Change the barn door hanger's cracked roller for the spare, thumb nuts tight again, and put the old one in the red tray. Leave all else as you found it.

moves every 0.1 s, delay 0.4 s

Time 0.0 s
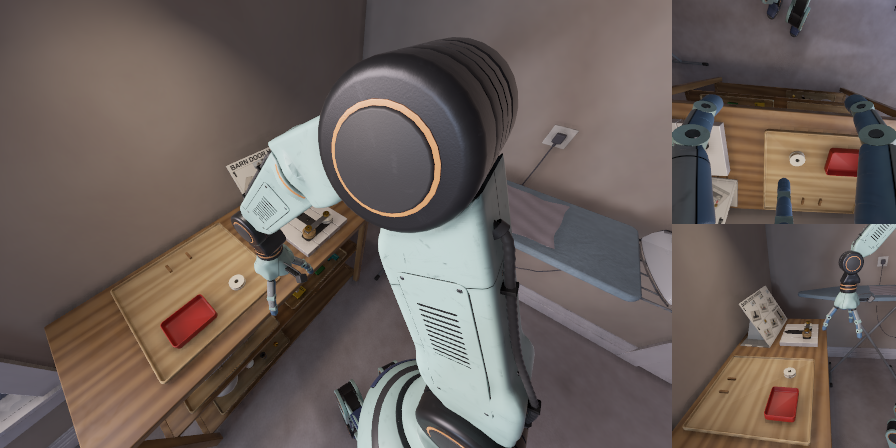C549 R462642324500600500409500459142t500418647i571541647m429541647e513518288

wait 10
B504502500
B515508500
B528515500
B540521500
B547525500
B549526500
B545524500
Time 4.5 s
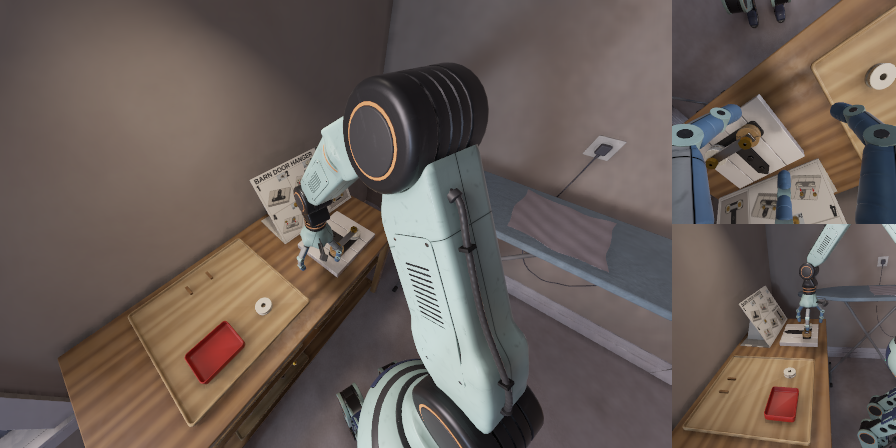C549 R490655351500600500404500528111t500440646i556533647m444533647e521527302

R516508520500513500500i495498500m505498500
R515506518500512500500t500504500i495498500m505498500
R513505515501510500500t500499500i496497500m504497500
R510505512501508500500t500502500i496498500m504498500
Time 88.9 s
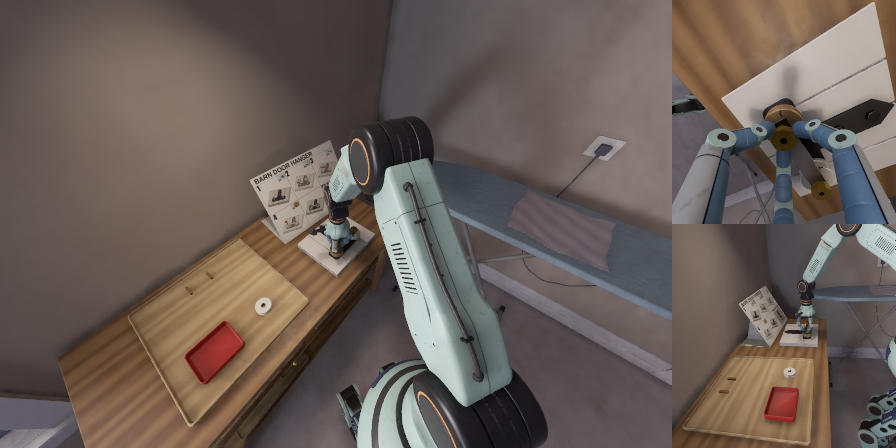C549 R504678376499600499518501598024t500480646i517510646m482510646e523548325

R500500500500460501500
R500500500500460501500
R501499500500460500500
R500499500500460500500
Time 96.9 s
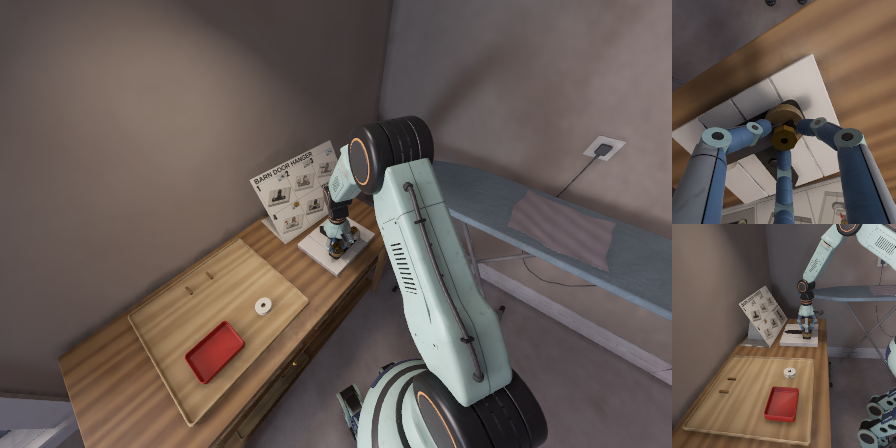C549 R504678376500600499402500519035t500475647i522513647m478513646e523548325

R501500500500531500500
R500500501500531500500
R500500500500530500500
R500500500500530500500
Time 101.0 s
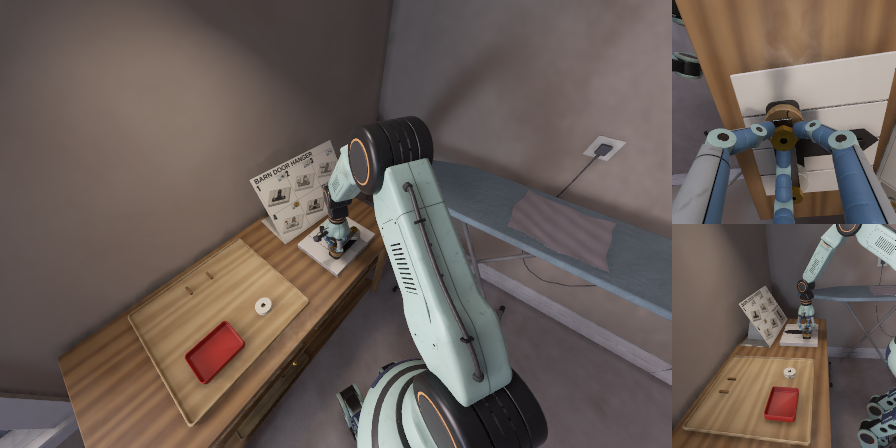C549 R504678376500600499472501596025t500480646i516510647m482510646e523548325

R500499500500460501500
R500499500500460501500
R501499500500460500500
R500499500500460500500
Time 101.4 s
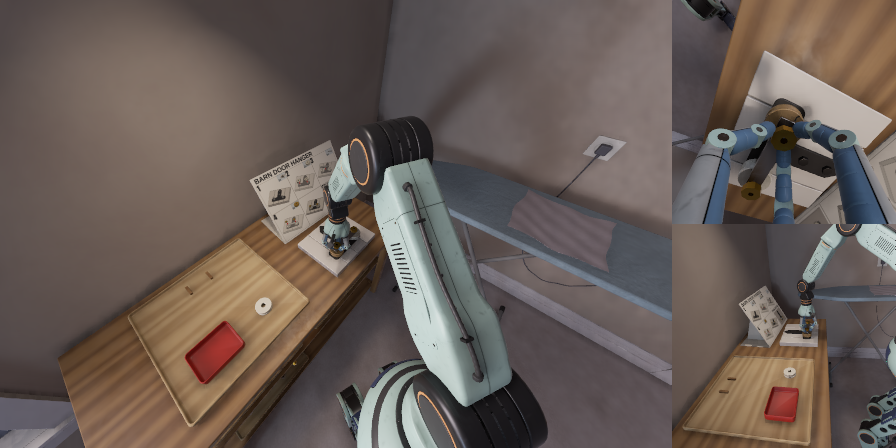C549 R504678376500600499423501563024t500480646i517510646m482510646e523548325

R500500500500460500500
R500500500500460501500
R500499500500460501500
R500499500500460500500
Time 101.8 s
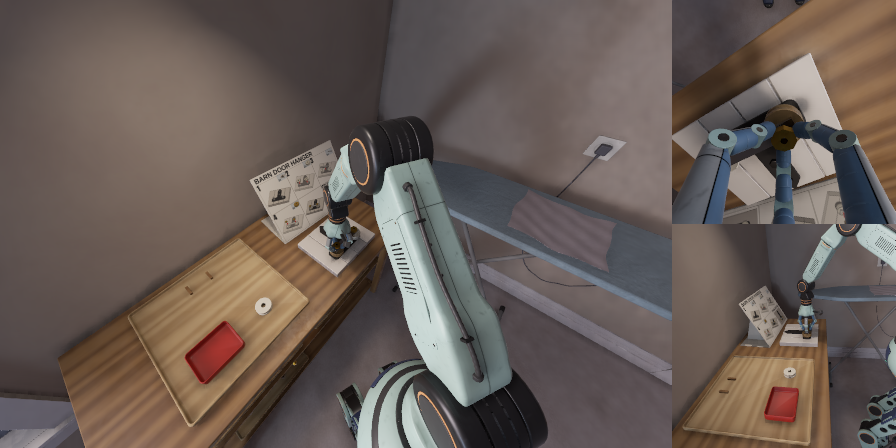C549 R504678376500600499400500509024t500481646i517510646m482510646e523548325

R500499500500460500500
R500499500500460501500
R500499500500460501500
R500499500500460500500
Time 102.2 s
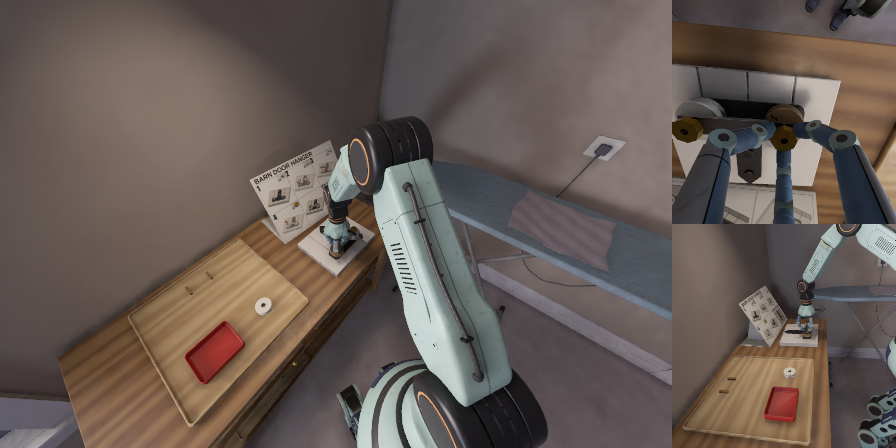C549 R504678376500600499413499451024t500481646i517510646m482510646e523548325

R500500500500469500500
R500500499500485500500
hold
hold
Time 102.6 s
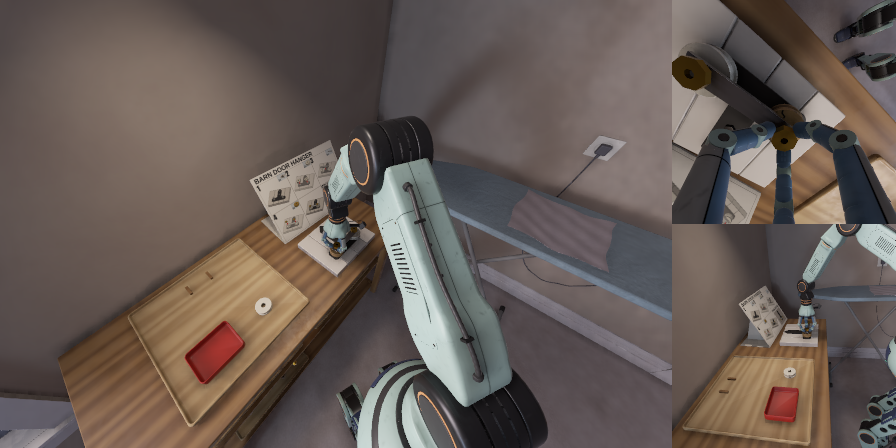C549 R504678376500600499456499410024t500481646i517510646m482510646e523548325

R500500500500500500500
Ri490492495m512495495
R500499500
hold
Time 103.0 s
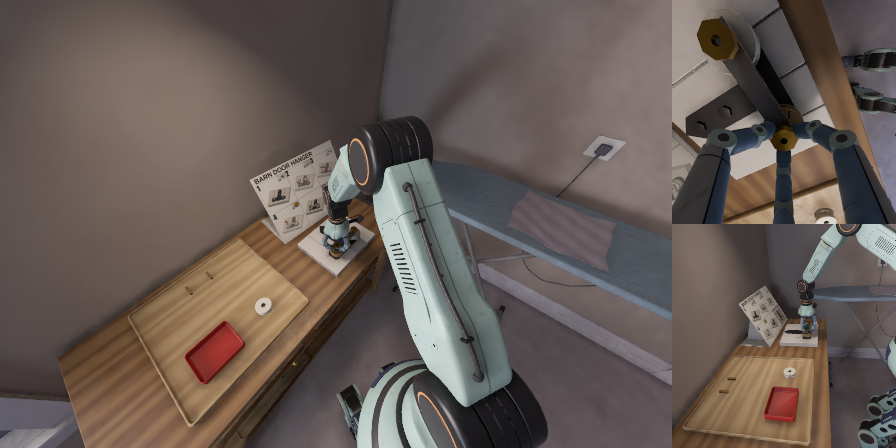C549 R504678376500600499483499402024t500480646i517510646m482510646e523548325

R500499500
R500498500
hold
R500500500
hold
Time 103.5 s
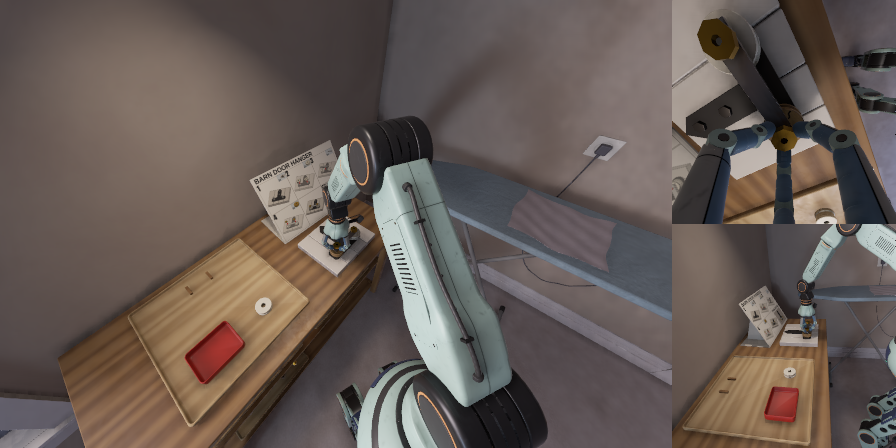C549 R504677376501600499483499402024t500480646i517510646m482510646e523548325

hold
hold
hold
hold
hold
hold
hold
Ri489493494m510494495
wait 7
Rt500505498i493496497m507496497
Rt500501499i498499499m502499499
Rt500498500i501501500m499501500
Rt500496500i503502500m497502500
Ri503502500m497502500
hold
Rt500498500i502501500
hold
Ri501500500
Ri501500500
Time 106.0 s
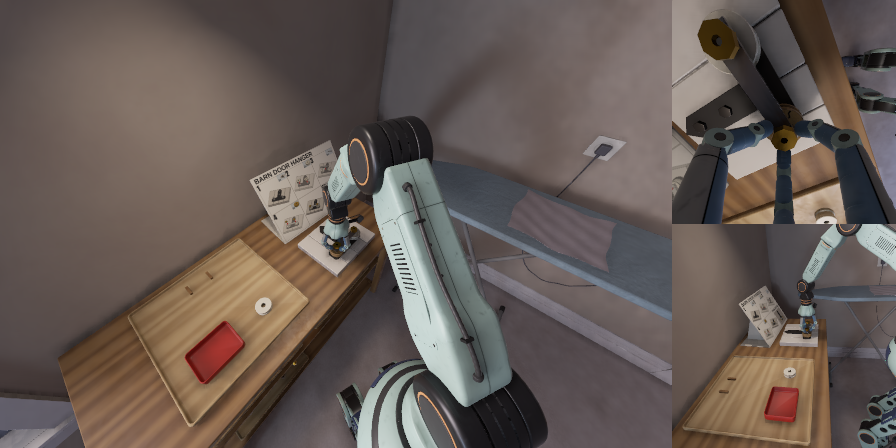C549 R504677376500600499483499402031t500477646i519512647m480512646e523548325

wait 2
Rt500504500i496497500m504498500
hold
Rt500504500i496497500m504498500
Rt500504500i495498500m504498500
Rt500505500i499500500m499500500
Rt500502499i496498498m503498498
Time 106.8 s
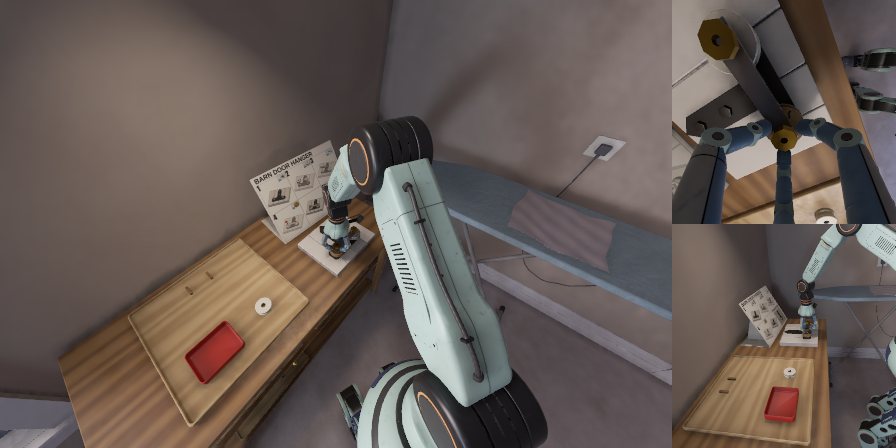C549 R504677376500600499483499402031t500477646i520512647m480512646e523548325

Rt500504497i493496496m507496496
Rt500506496i490494494m511494495
Rt500505498i492495496m508495497
R500500500
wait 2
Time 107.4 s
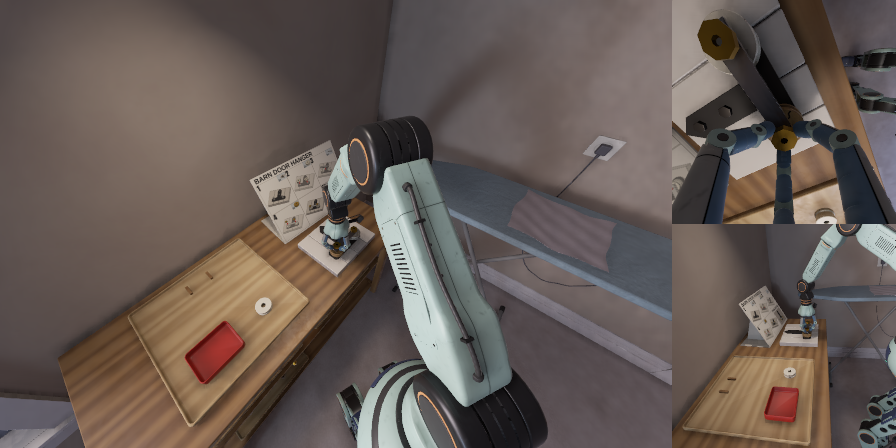C549 R504678376501600499483499402025t500480646i517510646m482510646e523548325

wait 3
Rt500503499i495497498m505498498
Rt500501500i499499500m501499500
Rt500498500i501501500m499501500
Rt500496500i503502500m497502500
Rt500496500i503502500m496502500
Rt500497500
Ri502501500
Rt500499500i502501500m499501500
Rt500499500
hold
hold
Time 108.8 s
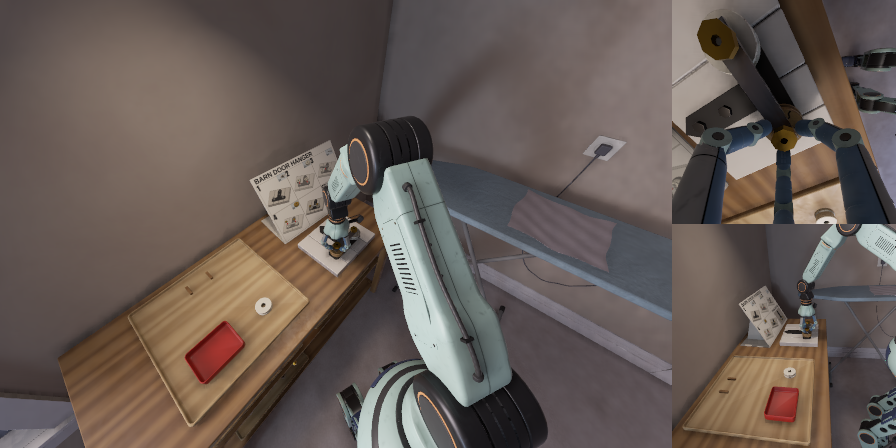C549 R504678376500600499483499402034t500475646i521512647m478512647e523548325

R500500500500504500500
R500500500500515500500
R500500500500526500500
R500500500500530500500
R500500500500531500500
R500500500500531499500
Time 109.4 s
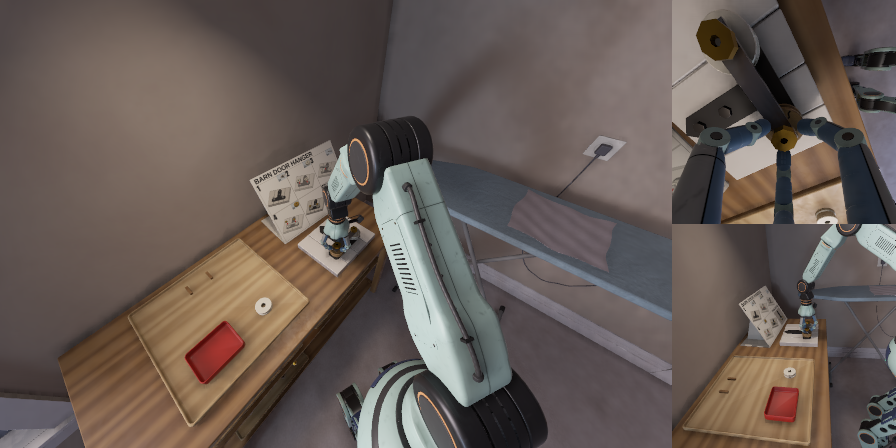C549 R504678376500600499480499402036t500474646i522513647m477513647e523548325

R500500500500531499500
R500500500500531500500
R500500500500531500500
R500500500500531500500
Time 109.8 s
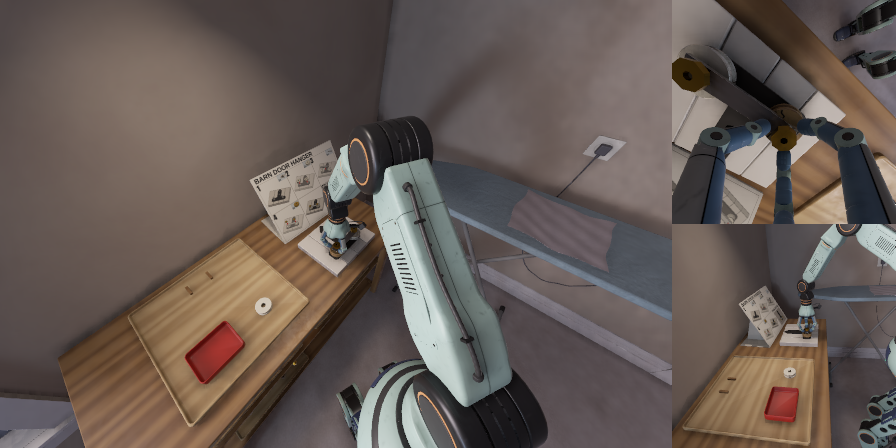C549 R504678376500600499442499418036t500474646i523513647m477513647e523548325

R500500500500531500500
R500500500500531499500
R500500500500531499500
R500500500501530500500
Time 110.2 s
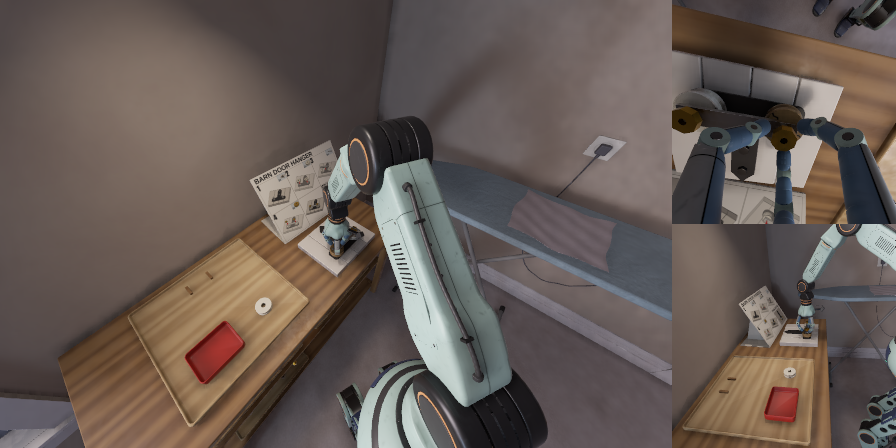C549 R504678376500600499411500453036t500474646i523513647m477513647e523548325

R500500500501531500500
R500500500500531500500
R500500500500531500500
R500500500500531500500
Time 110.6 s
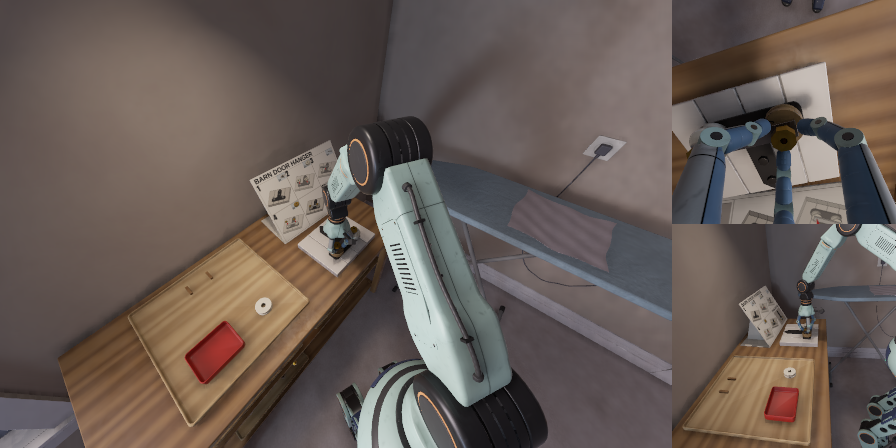C549 R504678376501600499400501498036t500474646i523513647m477513647e522548325

R500500500500530500500
R500500500500531500500
R500500500500531500500
R500500500500531500500
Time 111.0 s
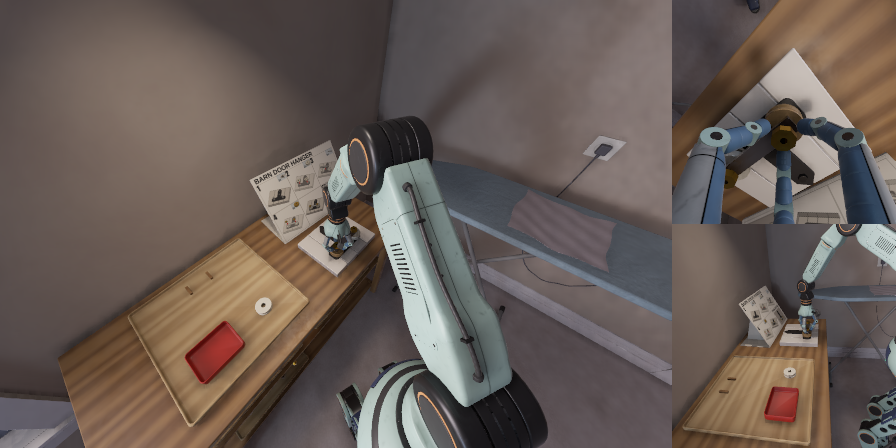C549 R504678376501600499410501543036t500474646i523513647m477513647e523548325

R500500500500530499500
R500500500500531499500
R500500500500531500500
R500500500500531500500
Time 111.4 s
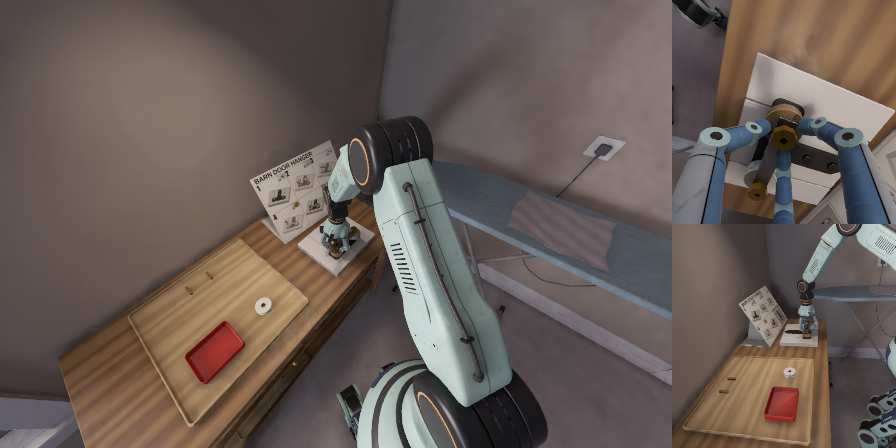C549 R504678376500600499439501579036t500474646i523513647m477513647e523548325

R500500500500531500500
R500500500500527500500
R500500500500515500500
hold
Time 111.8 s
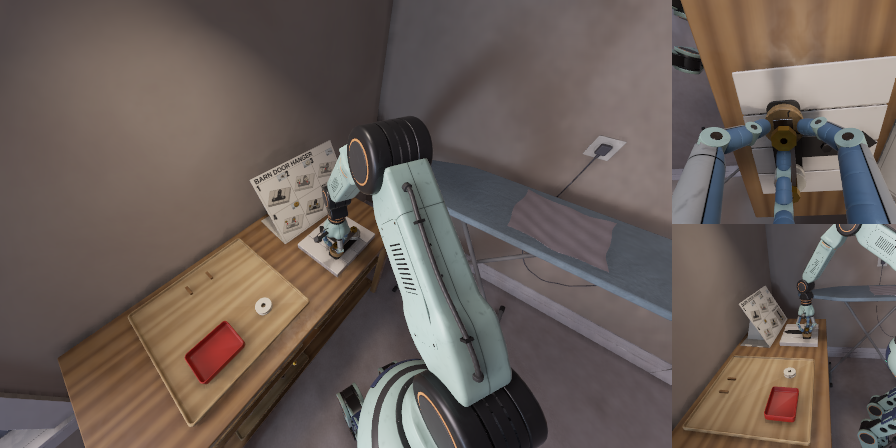C549 R504678376501600499481501598036t500474646i523513647m477513647e523548325

hold
hold
hold
hold
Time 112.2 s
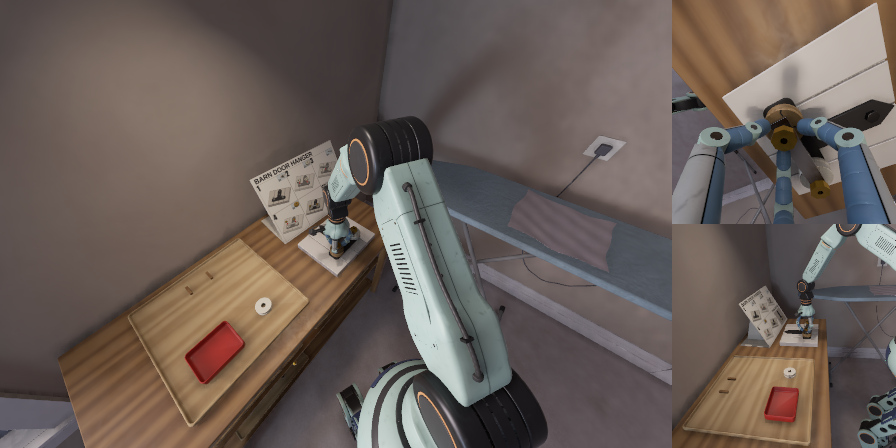C549 R504678376500600499517501598036t500474646i523513647m477513647e523548325

hold
Rt500505500i495498500m504498500
hold
Ri495498500m504498500
Rt500505500i495497500m505498500
Ri496497500m505498500
Rt500501500i498498499m502499499
Rt500504498i494496497m506497497
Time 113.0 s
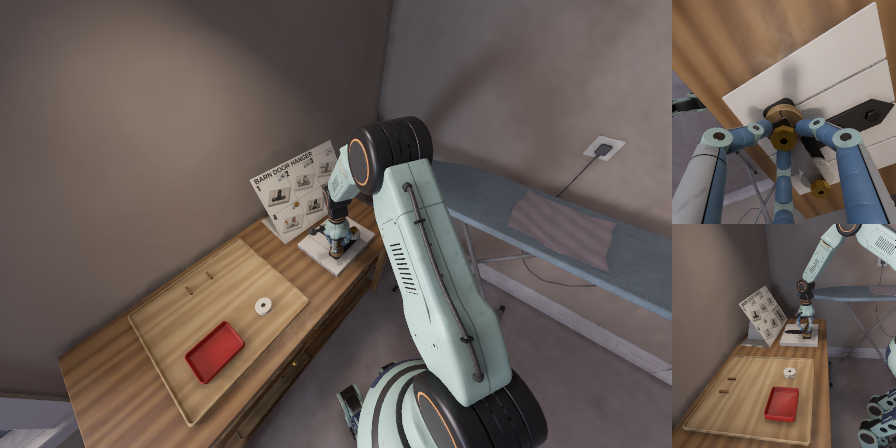C549 R504678376500600499517501598032t500476646i521512647m479512647e523548325

Rt500507496i490494494m510494494
Rt500508496i489493494m512493494
hold
Rm511494495
hold
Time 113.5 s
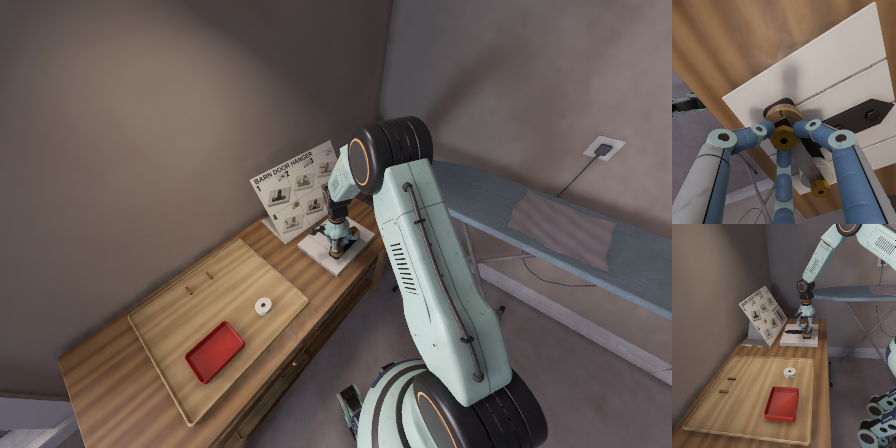C549 R504678376500600499517501599026t500479647i517510647m481511647e523548325

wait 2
R500500500500498500500
R500500500500492500500
R500500500500487500500
R500500500500485500500
R500500500500485500500
R500499500500484500500
R500499500500484500500
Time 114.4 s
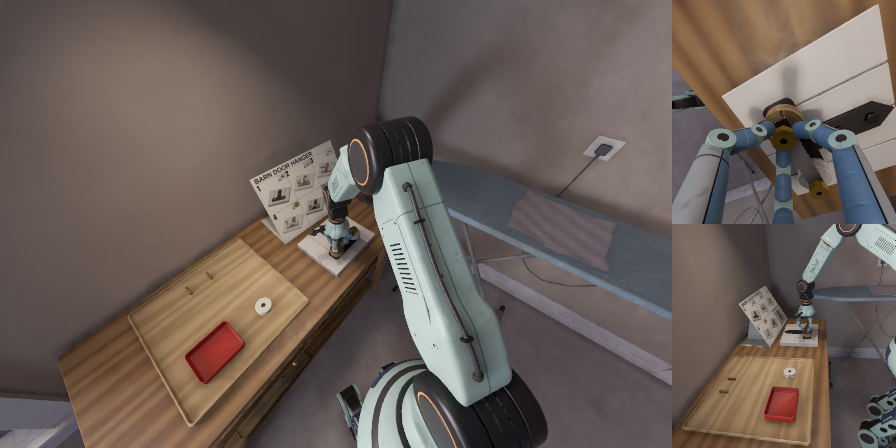C549 R504678376500600499512501599024t500480646i517510646m482509646e523548325

R500500500500485500500
R500500500500485500500
R500500500500484500500
R500500500500484500500
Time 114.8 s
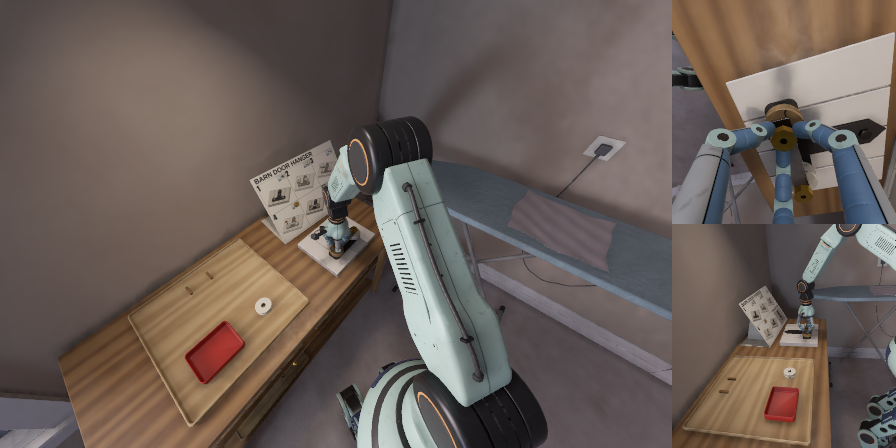C549 R504678376501600499489501599024t500480646i517510646m482509646e523548325

R500499500500485500500
R500500500500485500500
R500500500500485501500
R500499500500485501500
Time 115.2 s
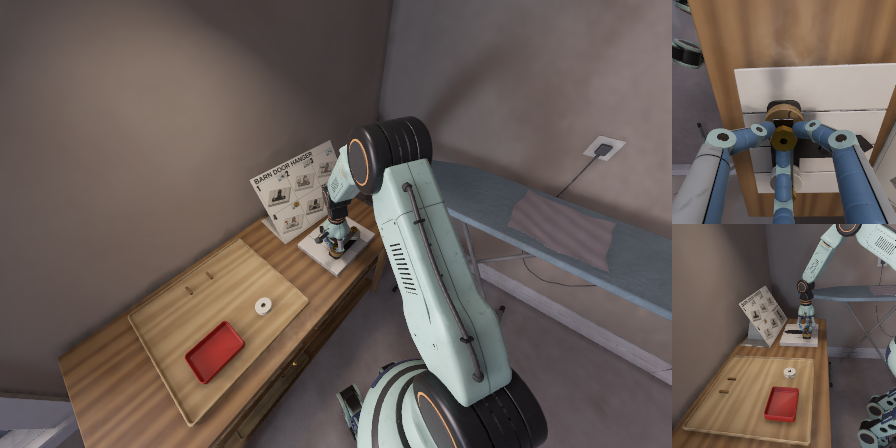C549 R504678376501600499466501594024t500480646i517510646m482509646e522548325

R500500500500484500500
R500500500500484500500
R500499500500485500500m511496495
R500500500500487500500
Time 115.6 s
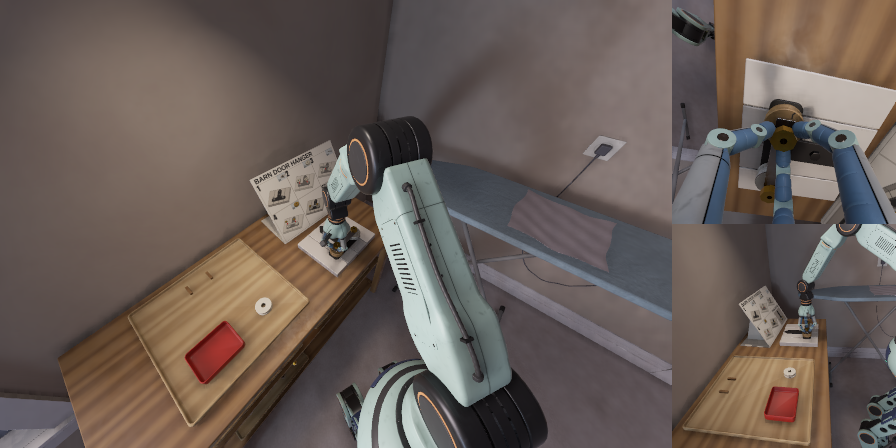C549 R504678376501600499446501584024t500480646i516510646m482509646e523548325

R500500500500492500500
hold
hold
R500500500500496500500
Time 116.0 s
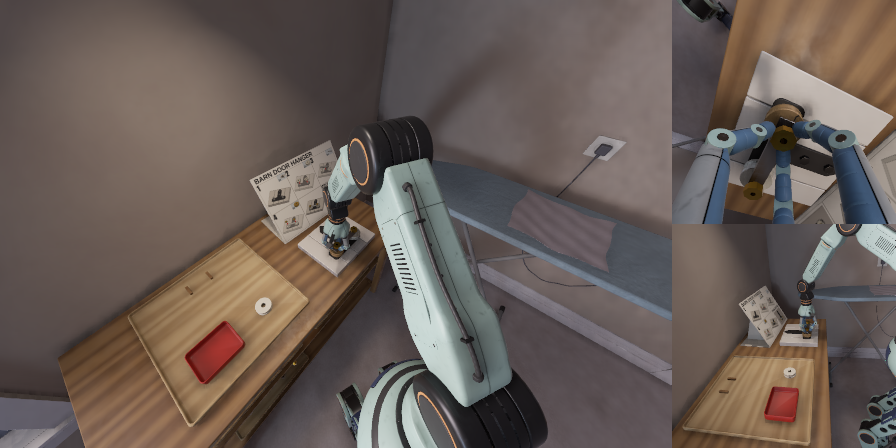C549 R504678376500600499428501569024t500480646i517510646m482509646e523548325

R500500500500482500500
R500500500500469500500
R500499500500463500500
R500499500499463500500
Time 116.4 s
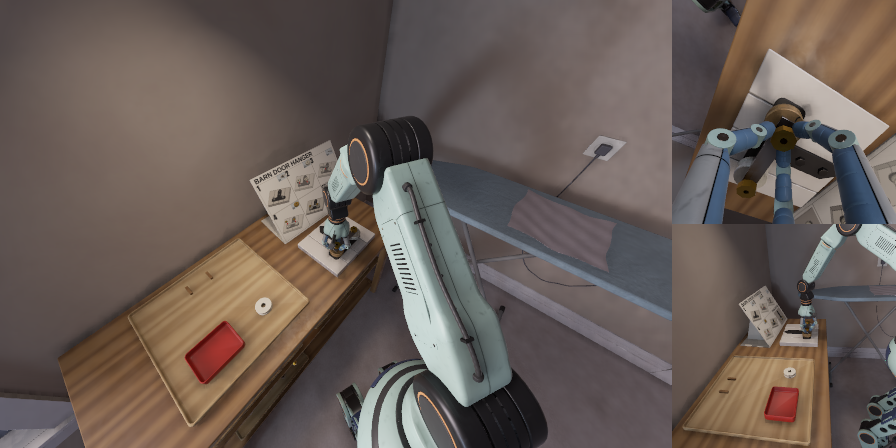C549 R504678376500600499423501564024t500480646i517510646m482510646e523548325

R500500500499463500500
R500500500500463500500
R499500500500462501500
R499500500500463501500
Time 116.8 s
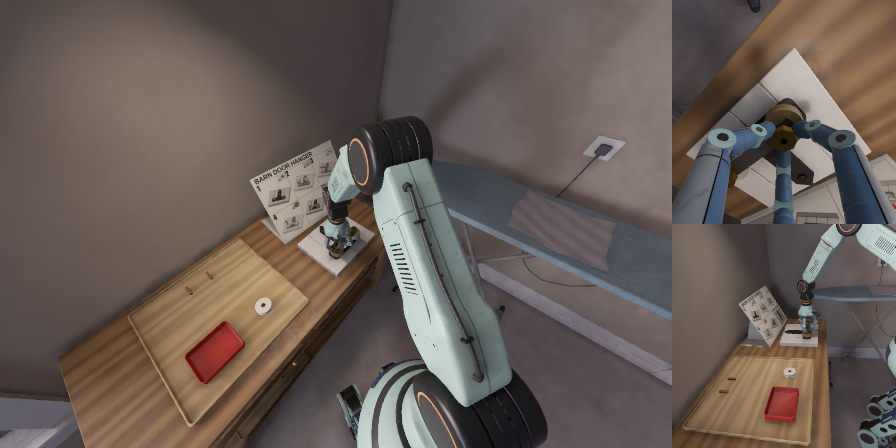C549 R504678376501600500405501530024t500480646i517510646m482510646e523548325

R500500500500463500500
R500500500500463500500
R500500500500463500500
R500500500500463500500
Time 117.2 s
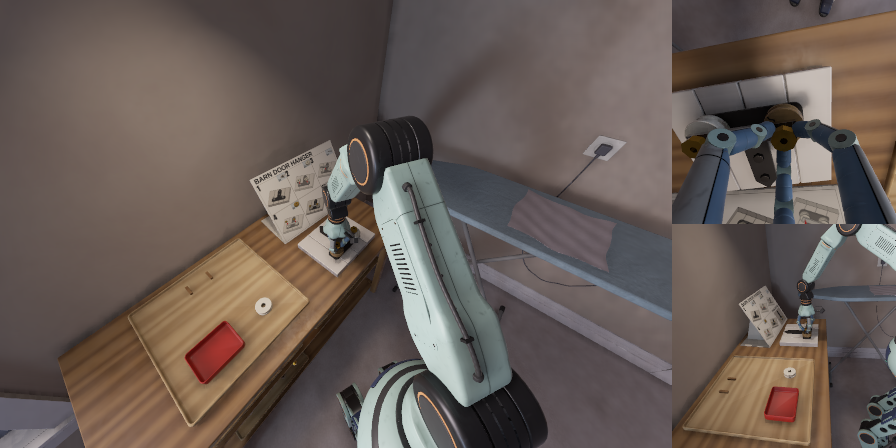C549 R504678376500600499403500475024t500480646i517509646m482510646e523548325

R500499500500463500500
R500499500500463500500
R500500500500467501500
R500500500500481501500
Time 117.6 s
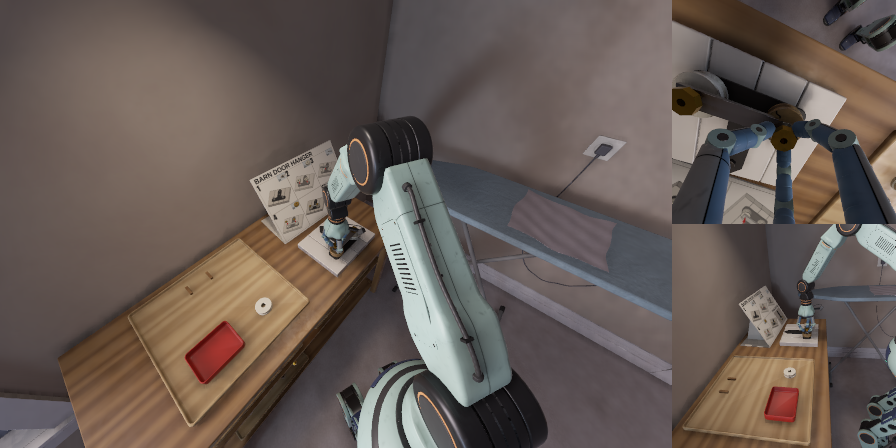C549 R504678376501600499431500428024t500480646i517509646m483510646e523548325

R500500500500494500500
Rt500508497m509494496
hold
R500500500500500500500
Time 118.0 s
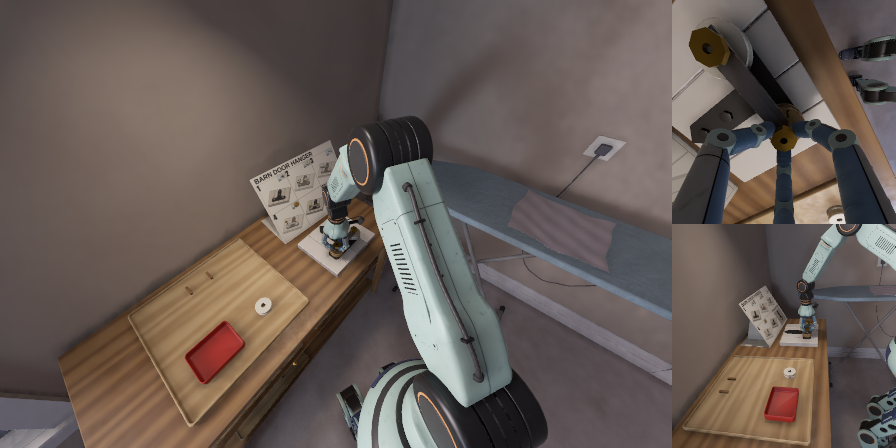C549 R504677376500600500478500403024t500480646i517509646m483510646e523548325

hold
R500499500
hold
R500499500
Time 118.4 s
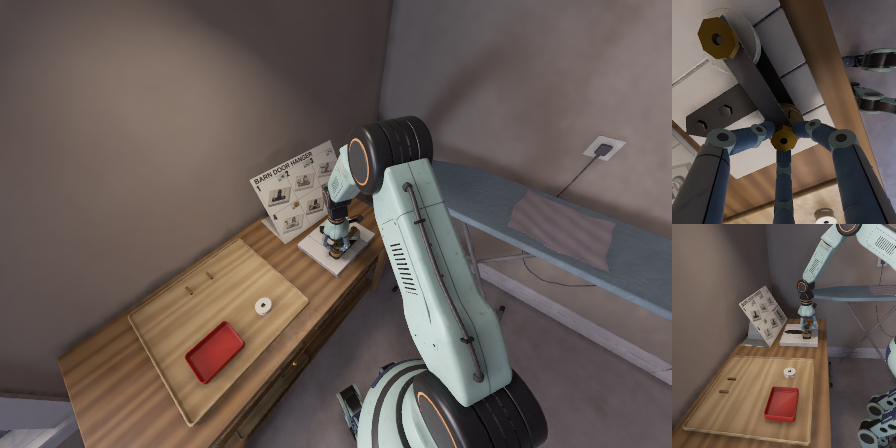C549 R504678376500600500483500401024t500480646i517509646m482510646e523548325

R500499500
R500498500
hold
R500499500
R500499500
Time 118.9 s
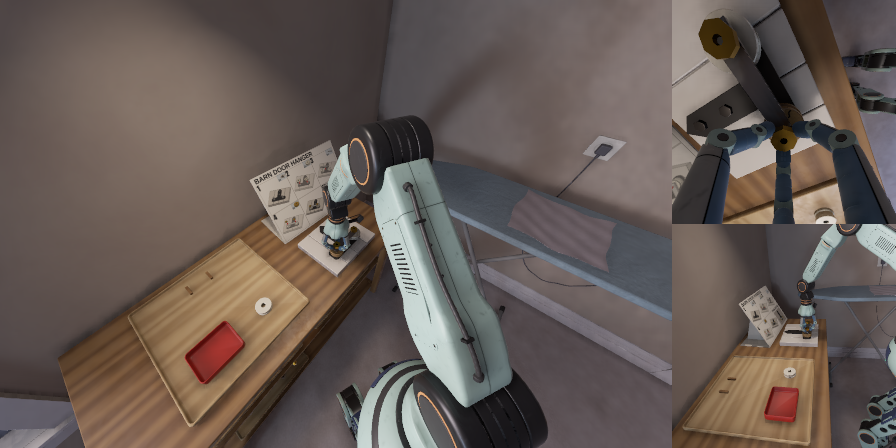C549 R504677376500600500483500401024t500480646i517510646m482509646e523548324

hold
R500499500
R500499500
hold
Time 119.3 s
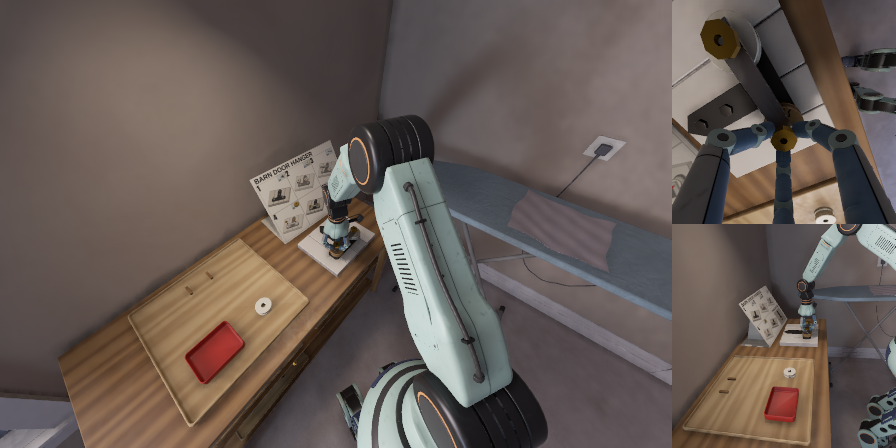C549 R504677376500600500483500401024t500480646i517510646m482509646e523548324

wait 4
R500496500
R500492500
R500489500
R499488500
R498488497500503500500
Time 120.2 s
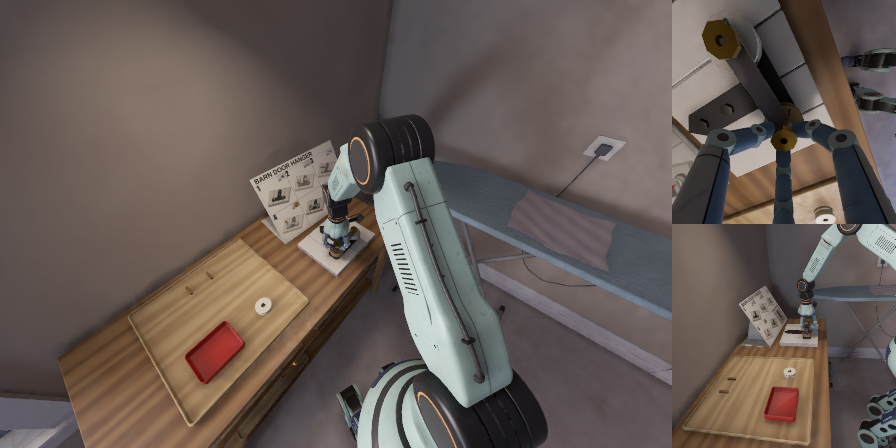C549 R504676376500600500483500401024t500480646i517510646m482509646e523547324

R497489493500506500500
R496492490500509500500m510497496
R495495487500512500500
R494498485500514500500
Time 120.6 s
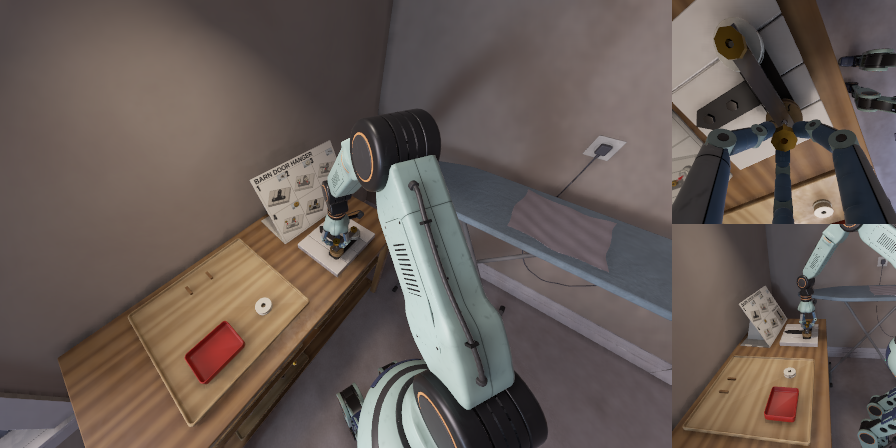C549 R503671376500600500482500402024t500480646i517510646m482509646e523545322

R493500484499515500500
R493501483499515500500
R493502483500516500500
R493503482500516500500
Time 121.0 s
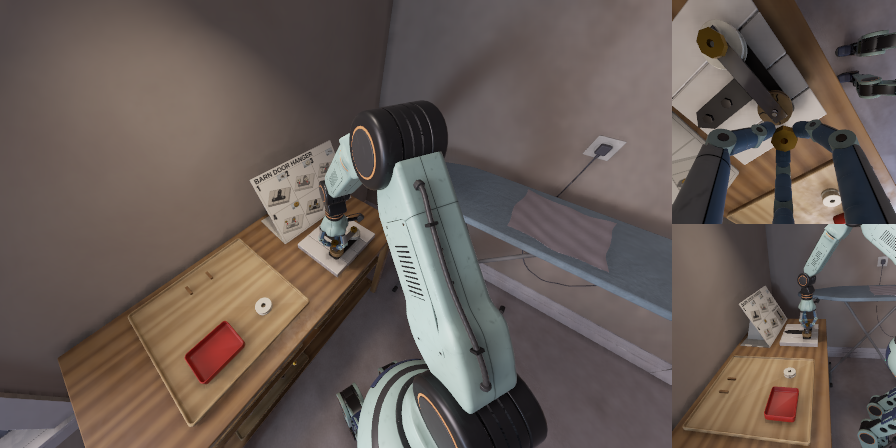C549 R502668372500600500468500405024t500480646i517510646m482509646e523541319

R492503481500516500500
R492502482500517500500
R493502482500517500500
R493502481500517500500
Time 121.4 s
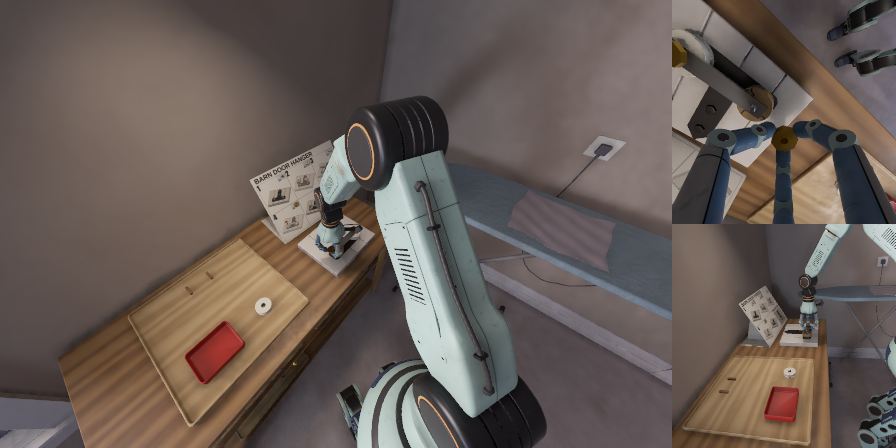C549 R499669364500600500446500416024t500480646i517510646m482509646e521538316

R493502481500517500500
R492503482499517500500
R492504483499517500500
R493507483500516500500
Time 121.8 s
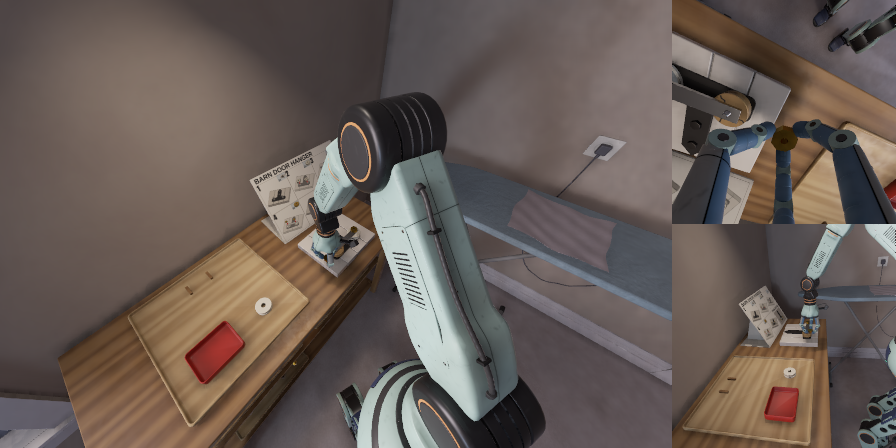C549 R495670356500600500427500432024t500480646i517510646m482509646e519537313

R494509484500516500500
R494512487500516500500
R495514490500516500500
R497516493500515500500m511497496
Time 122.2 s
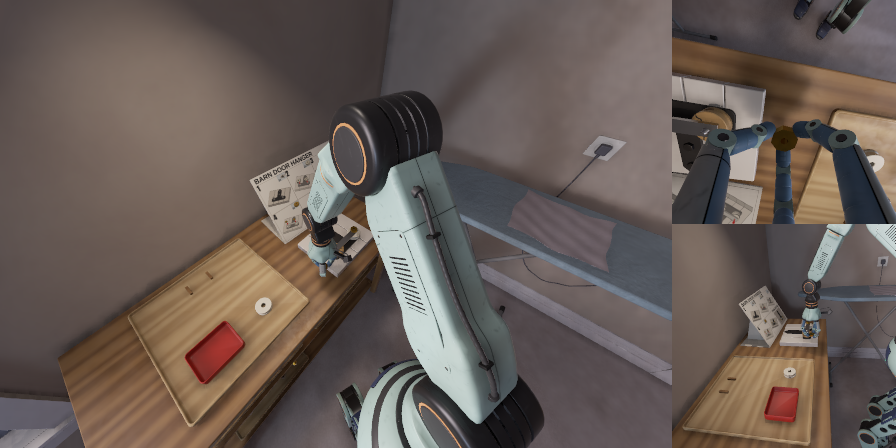C549 R492672349500600499414500450024t500480646i517510646m482509646e517535310

R498517496500514501500
R499517498500512501500
R500516500500510500500t500505498i492495497m507499498
R500515500
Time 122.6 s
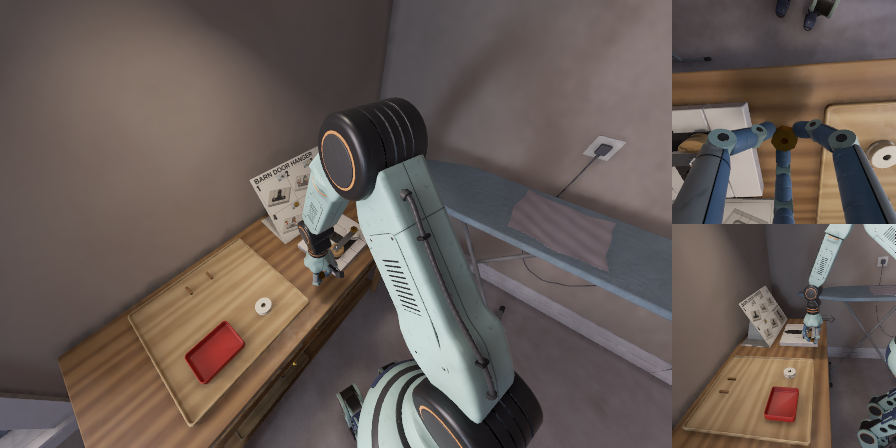C549 R490677343501600500403501475024t500480646i517510646m482509646e513537310

R500513500i491495496
R501512500
R501512500
R500511500
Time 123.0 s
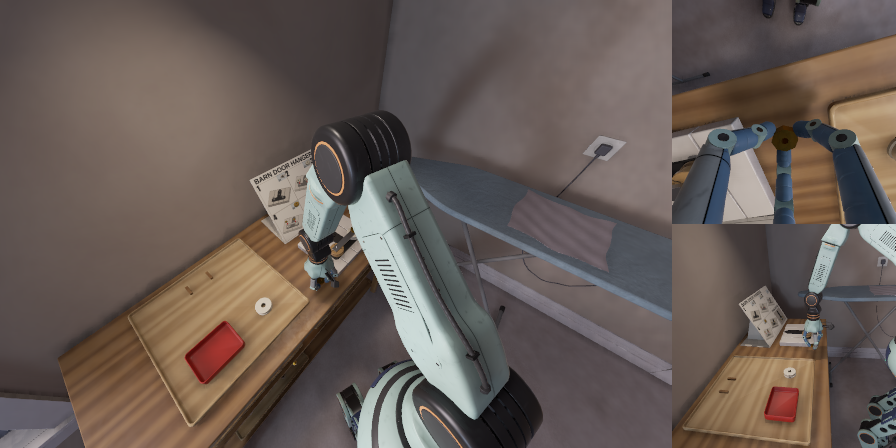C549 R489685342500600500400500491024t500481646i518510647m483510646e511542314

R500509500
R500505500
R500502500m506497497
hold
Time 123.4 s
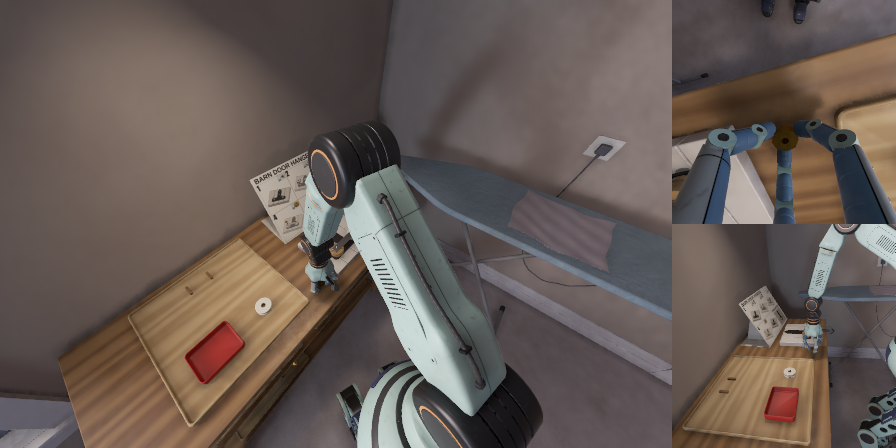C549 R490690342500600500400500491024t500481646i518510647m483511647e509546316

hold
hold
R500501500
hold
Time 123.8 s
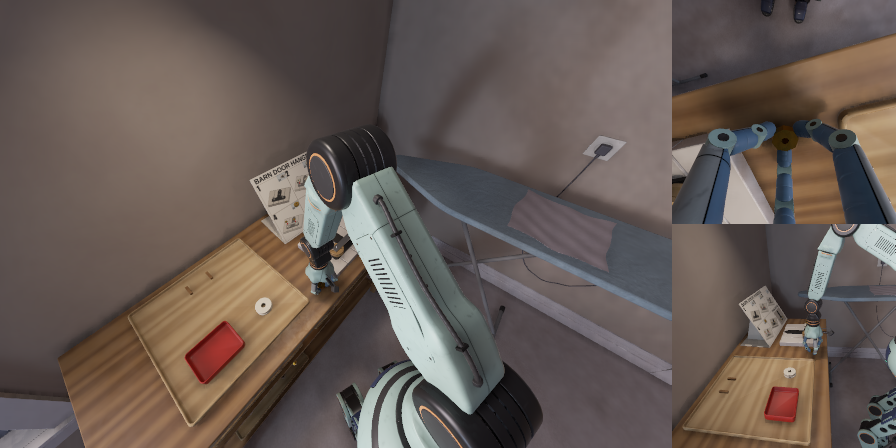C549 R490692342500600500400500491024t500481646i518510647m483510646e508548318

R500502500i490495495
R500502500
R500502500
R500502500
R500502500
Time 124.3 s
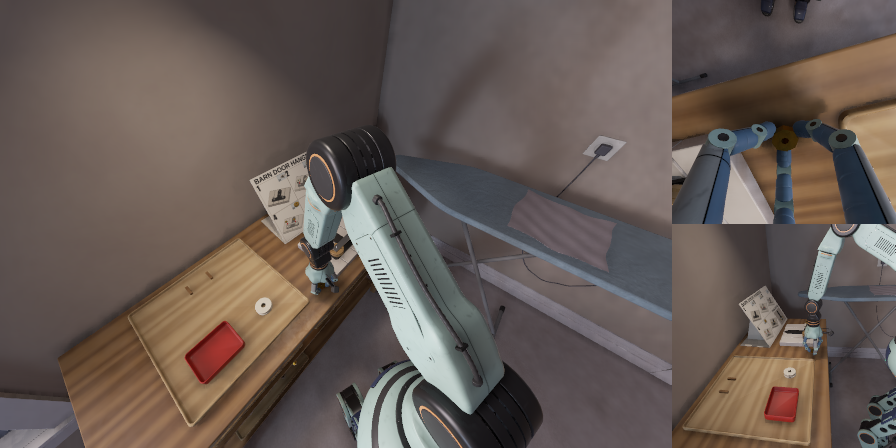C549 R490693342500600500400500491024t500481646i518510647m482510646e508549318

R500502500
R500502500
R500502500
R500502500
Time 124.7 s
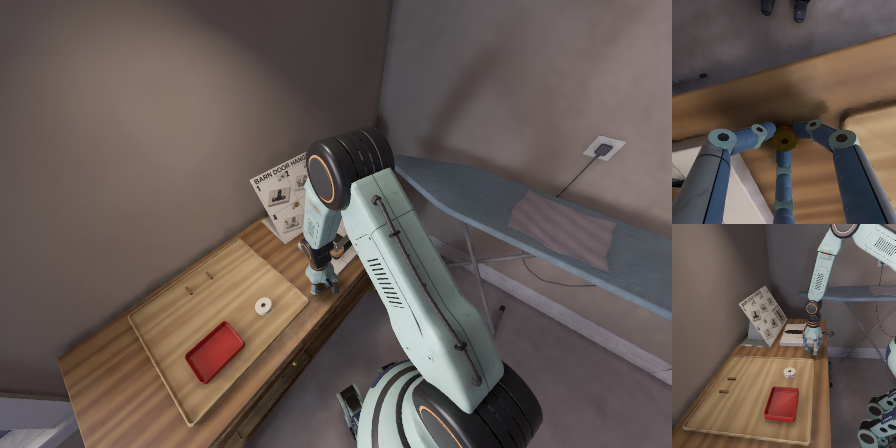C549 R490694342500600500400500491024t500481646i517510646m482510646e508550318

R500500500m508497497
Rt501506498m509497497
Ri489494495
hold
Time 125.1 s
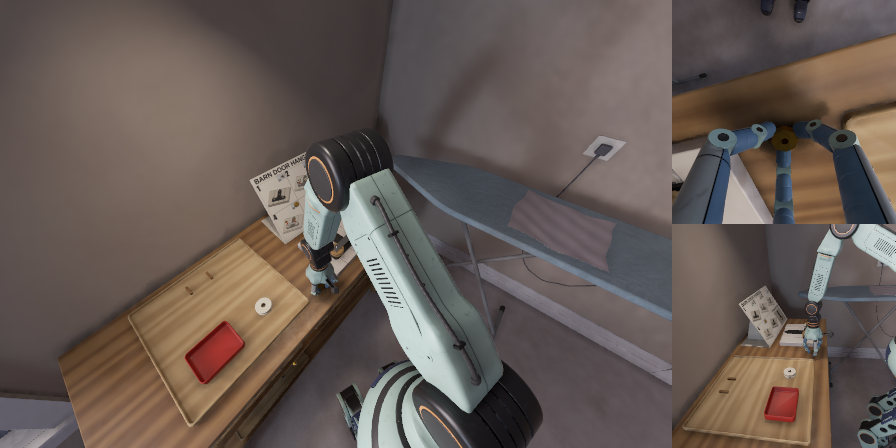C549 R490694342500600500400500491024t500481646i517510646m482510646e508550318

hold
hold
Rt500505498i491495496m507498497
Rt500502499i497498499m503499499
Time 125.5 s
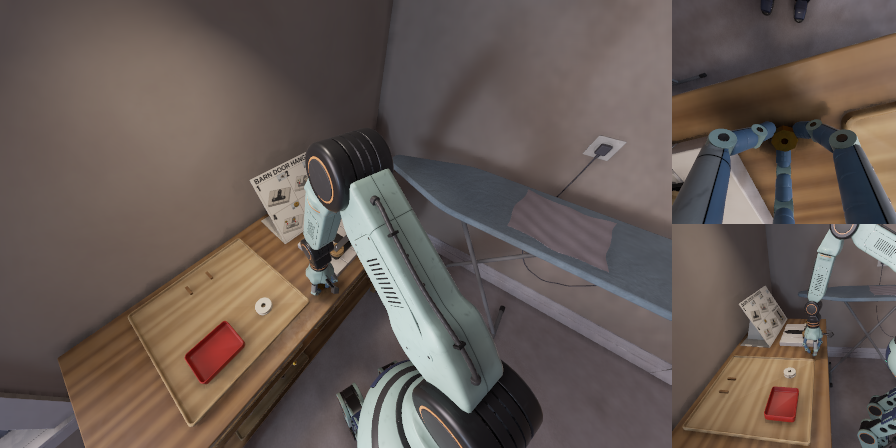C549 R490694342500600500400500491024t500481646i517510646m482510646e508550319

R500500499500501500500t500499500i501500500m499500500
Rt500497500i503502500m497502500
R500500500t500495500i504503500m496503500
Rt500491500i508504500m492505500
Rt500493500i506503500m494504500
Rm497502500
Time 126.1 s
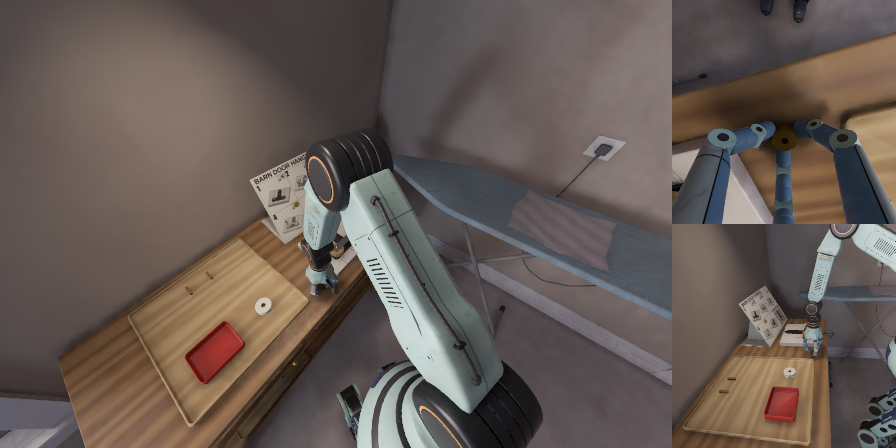C549 R490694342500600500400500492026t500479646i518511647m481510646e508550318

Rm499501500
hold
hold
R500495500
